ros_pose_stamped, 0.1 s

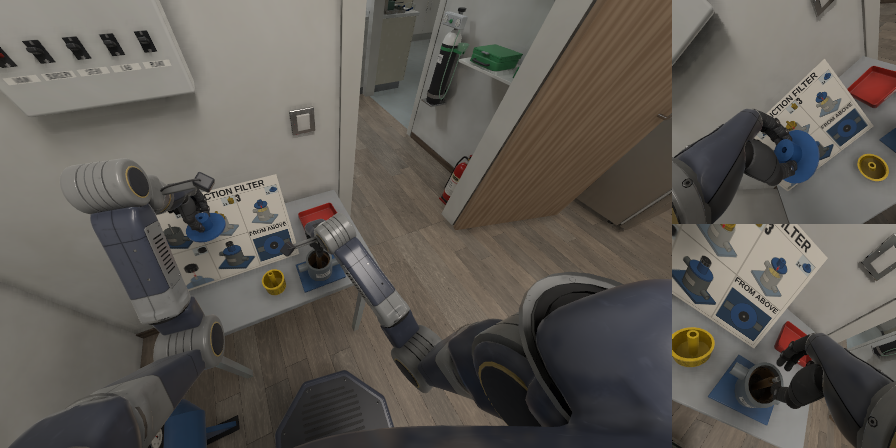R 496 -58 153, -1 0 -100, 99 15 -1, 28, tips 15 26 124, 24 68 125, 6 69 125, -10 40 66, -21 39 60. L 523 200 331, 0 0 -100, -100 0 0, 26, tips 15 -25 124, 24 -66 126, 6 -66 125, -10 -43 56, -22 -42 51. Base. Camera 108 -18 750, 61 -16 -78, -25 -97 0
right_pose: {position: {x: 0.4955, y: -0.0585, z: 0.1533}, orientation: {x: -0.654, y: -0.757, z: 0.003, w: 0.001}}
right_gripper: {position: 0.0279}
right_thumb: {thumb_x: 0.0154, thumb_y: 0.0258, thumb_z: 0.1244}
right_index: {index_x: 0.0238, index_y: 0.0685, index_z: 0.1253}
right_middle: {middle_x: 0.0061, middle_y: 0.0689, middle_z: 0.1251}
right_ring: {ring_x: -0.0100, ring_y: 0.0402, ring_z: 0.0660}
right_little: {little_x: -0.0214, little_y: 0.0389, little_z: 0.0595}
left_pose: {position: {x: 0.5231, y: 0.2003, z: 0.3314}, orientation: {x: 0.707, y: -0.707, z: -0.001, w: 0.001}}
left_gripper: {position: 0.0260}
left_thumb: {thumb_x: 0.0153, thumb_y: -0.0250, thumb_z: 0.1243}
left_index: {index_x: 0.0244, index_y: -0.0665, index_z: 0.1258}
left_middle: {middle_x: 0.0064, middle_y: -0.0657, middle_z: 0.1250}
left_ring: {ring_x: -0.0101, ring_y: -0.0428, ring_z: 0.0559}
left_little: {little_x: -0.0220, little_y: -0.0419, little_z: 0.0505}
base: {forward: 0.0000, left: 0.0000, turn_left: 0.000}

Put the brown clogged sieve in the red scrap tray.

right_pose: {position: {x: 0.4946, y: -0.0618, z: 0.1267}, orientation: {x: -0.654, y: -0.757, z: 0.003, w: 0.000}}
right_gripper: {position: 0.0248}
right_thumb: {thumb_x: 0.0154, thumb_y: 0.0268, thumb_z: 0.1244}
right_index: {index_x: 0.0238, index_y: 0.0675, index_z: 0.1253}
right_middle: {middle_x: 0.0061, middle_y: 0.0679, middle_z: 0.1251}
right_ring: {ring_x: -0.0100, ring_y: 0.0402, ring_z: 0.0670}
right_little: {little_x: -0.0207, little_y: 0.0390, little_z: 0.0590}
left_pose: {position: {x: 0.5231, y: 0.2002, z: 0.3317}, orientation: {x: 0.707, y: -0.707, z: -0.001, w: 0.001}}
left_gripper: {position: 0.0115}
left_thumb: {thumb_x: 0.0176, thumb_y: -0.0402, thumb_z: 0.1204}
left_index: {index_x: 0.0226, index_y: -0.0566, index_z: 0.1229}
left_middle: {middle_x: 0.0064, middle_y: -0.0600, middle_z: 0.1231}
left_ring: {ring_x: -0.0102, ring_y: -0.0430, ring_z: 0.0558}
left_little: {little_x: -0.0217, little_y: -0.0419, little_z: 0.0504}
base: {forward: 0.0001, left: -0.0001, turn_left: 0.000}
